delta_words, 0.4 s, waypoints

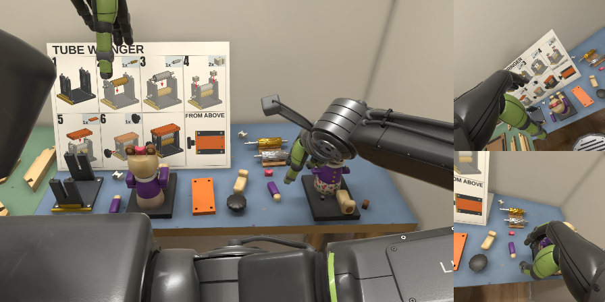R 127 432 483, -26 96 10, 36 0 93, 33, tips 14 23 124, 24 71 125, 6 71 125, -9 41 66, -21 39 59. L -158 185 459, 0 100 0, 4 0 -100, 96, tips 15 12 123, 21 -106 124, 4 -106 125, -13 -107 122, -28 -104 102. Camera 546, 0 62 78, 100 0 0

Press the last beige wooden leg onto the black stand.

R left 34 up 1 away 20 ccw 28 tipright 1 open 1t500501500i500500500m500500500r500500500l500500500 L right 0
